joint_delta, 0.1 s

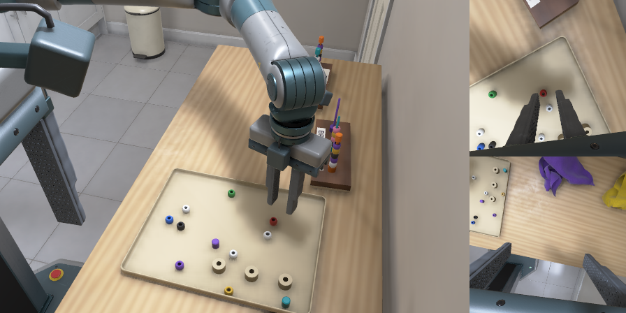R joints 120 56 -89 114 -63 107 -118, 479 -312 369, 0 0 -100, 0 -100 0, 128. L joints 86 20 -92 84 -93 86 -50, 663 70 71, 0 0 -100, 91 -41 0, 30. Torso joints 750. Base. Camera 669 -450 655, -13 72 -68, 98 18 0

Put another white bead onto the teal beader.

L483466491506484488507500 B500500500
